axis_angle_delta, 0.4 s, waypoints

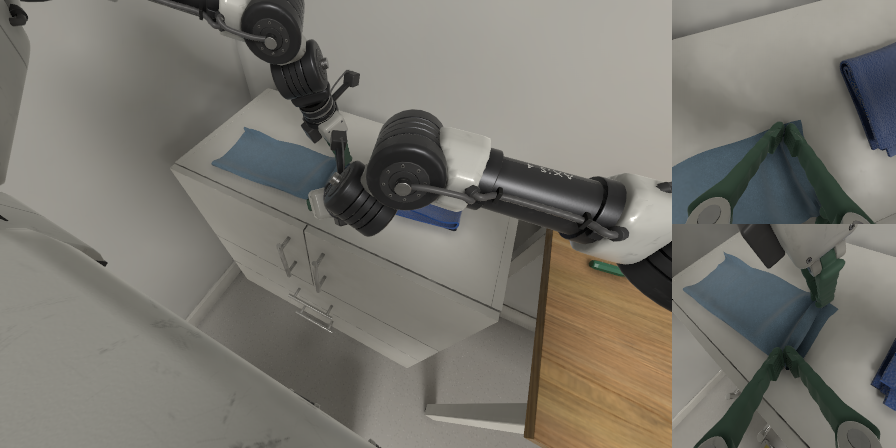R 541 231 827, 45 50 -74, 74 -67 0, 1. L 672 254 826, 33 -17 -93, -46 -89 0, 2. Camera 222 34 1276, 50 26 -83, 47 -88 0

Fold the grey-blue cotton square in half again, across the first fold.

right position: 0.6 0.1 0.0; rotation: -0.87 -0.49 0.08 0.2; gripper: 0.4
left position: 0.6 0.1 0.0; rotation: -0.75 -0.54 0.37 0.4; gripper: 0.6
